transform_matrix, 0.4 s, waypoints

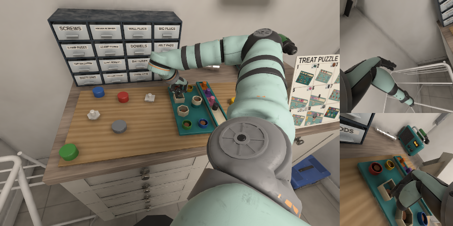R 372 -522 62, 0 0 -100, -40 -92 1, 0, tips 17 37 67, 15 39 104, 5 36 63. L 481 202 369, 0 0 -100, -100 0 0, 81, tips 13 10 103, 18 -89 104, 3 -90 105. Base. Head -52 42. Camera 95 -66 490, 39 -58 -72, -78 -62 8
right matrix: 0.916 -0.402 -0.004 0.372 -0.402 -0.916 -0.004 -0.522 -0.002 0.006 -1.000 0.062; gripper: 0.000; thumb: 0.017 0.037 0.067; index: 0.015 0.039 0.104; middle: 0.005 0.036 0.063
left matrix: 0.001 -1.000 0.000 0.481 -1.000 -0.001 0.001 0.202 -0.001 0.000 -1.000 0.369; gripper: 0.081; thumb: 0.013 0.010 0.103; index: 0.018 -0.089 0.104; middle: 0.003 -0.090 0.105
base: 0.000 0.000 0.000
head: -0.899 0.738

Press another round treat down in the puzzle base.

right matrix: 0.915 -0.403 -0.003 0.372 -0.403 -0.915 -0.002 -0.522 -0.002 0.003 -1.000 0.045; index: 0.014 0.040 0.105
left matrix: 0.001 -1.000 -0.001 0.480 -1.000 -0.001 -0.001 0.202 0.001 0.001 -1.000 0.369
head: -0.897 0.737
